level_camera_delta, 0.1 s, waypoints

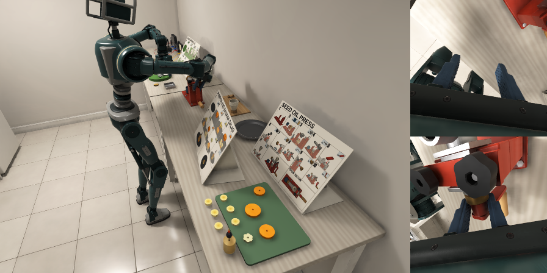R -87 654 1563, -46 88 -15, 83 48 27, 28. L -287 552 1606, 1 100 0, 79 -1 -61, 60. Base. Camera 785, -3 55 83, 100 5 0

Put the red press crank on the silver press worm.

R500500502500500499500 L499500500500499501500 B500500500
